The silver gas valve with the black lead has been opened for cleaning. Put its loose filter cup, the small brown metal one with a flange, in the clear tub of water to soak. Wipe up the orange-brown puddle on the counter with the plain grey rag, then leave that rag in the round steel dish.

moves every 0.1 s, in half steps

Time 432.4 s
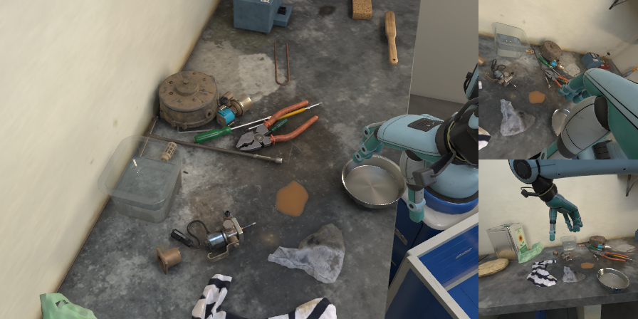C550 R559664376502600498450503587114t518487647i525624648m505625649r485625645l467623622e632630440

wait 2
Ri501500500r500488501l500497501
Ri502500500m502500500r500451492l502474508
Ri503500500r502430465l507437495
Rm502500500r503441437l509429462
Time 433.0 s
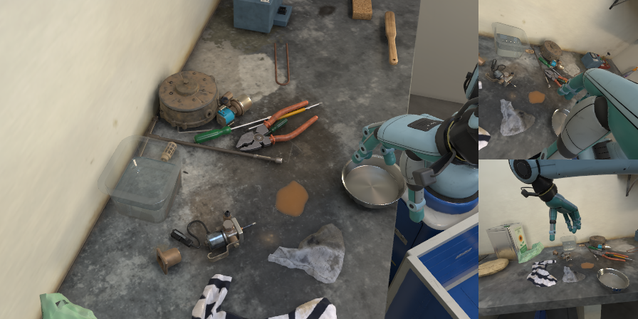C550 R559664376502600498450503587114t518487647i527624649m506625649r485574634l469591630e632630440

Rr503474445l506454446
Rm501500500l501488458
Rl500500484
R500500500i500499500r500500498l500502493
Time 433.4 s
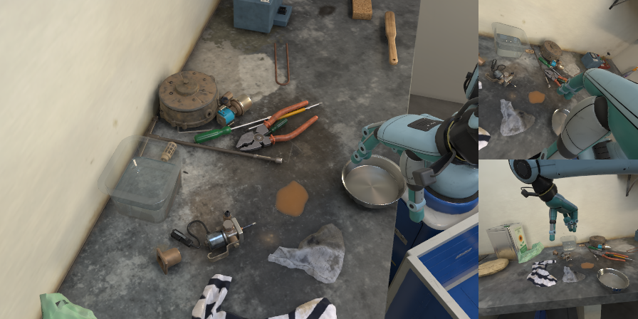C550 R559664376502600498450503587114t518487647i528624648m507625649r488548580l474546575e632630440

R484506501t500503501i500494501m500496500l501501496
R460516502t500507501i500491501m500493500
R426530505t500510501i500489500m500490500
R400542506t500511500i500490500m500490500
